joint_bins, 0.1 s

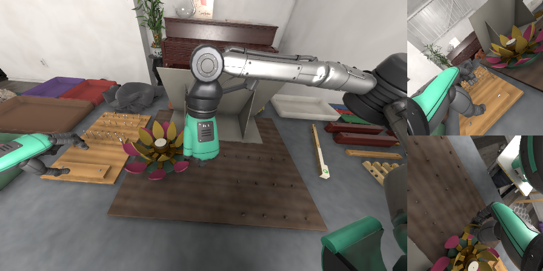R joints 113 47 -90 122 111 -91 -106, 393 -100 140, 46 8 -88, -89 1 -46, 0, tips 14 41 124, 22 53 125, 6 54 124, -10 43 56, -22 42 51. L joints 106 94 -107 127 96 -19 -16, 491 239 96, 33 -26 -91, -71 57 -42, 58, tips 15 -10 124, 24 -84 125, 6 -83 126, -10 -41 66, -21 -39 60. Torso joints 184. Base. Camera 172 -27 432, 67 -25 -70, -29 -95 6

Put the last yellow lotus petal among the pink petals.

127 125 129 126 126 125 115 0 128 128 128 128 128 128 128 128 128 128 128 128 128 128 128 128 128 128 128 128 128 128 156 128 128 128 128 128 128 128 128 128 128 128 128 128 128 128 128 128 128 128
